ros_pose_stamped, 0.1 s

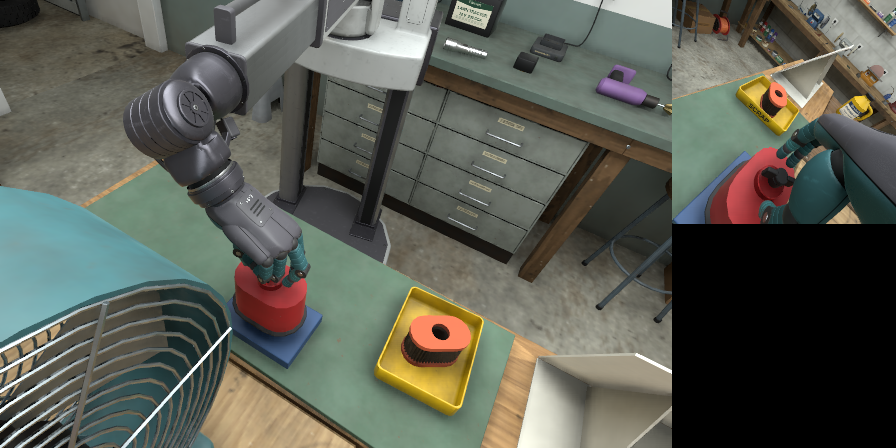R 782 112 157, 0 0 -100, 7 100 0, 49, tips 15 15 122, 24 80 123, 6 78 123, -8 31 78, -18 32 70. Camera 1111 240 610, -70 -10 -71, -28 95 13
pose: {position: {x: 0.7819, y: 0.1116, z: 0.1575}, orientation: {x: 0.033, y: 0.999, z: 0.000, w: 0.000}}
gripper: {position: 0.0491}
thumb: {thumb_x: 0.0152, thumb_y: 0.0149, thumb_z: 0.1216}
index: {index_x: 0.0237, index_y: 0.0799, index_z: 0.1231}
middle: {middle_x: 0.0063, middle_y: 0.0781, middle_z: 0.1228}
ring: {ring_x: -0.0085, ring_y: 0.0313, ring_z: 0.0783}
little: {little_x: -0.0181, little_y: 0.0322, little_z: 0.0701}

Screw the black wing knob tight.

pose: {position: {x: 0.7819, y: 0.1118, z: 0.1572}, orientation: {x: 0.034, y: 0.999, z: 0.000, w: 0.000}}
gripper: {position: 0.0429}
thumb: {thumb_x: 0.0152, thumb_y: 0.0171, thumb_z: 0.1216}
index: {index_x: 0.0237, index_y: 0.0777, index_z: 0.1231}
middle: {middle_x: 0.0063, middle_y: 0.0730, middle_z: 0.1228}
ring: {ring_x: -0.0086, ring_y: 0.0308, ring_z: 0.0775}
little: {little_x: -0.0177, little_y: 0.0323, little_z: 0.0698}
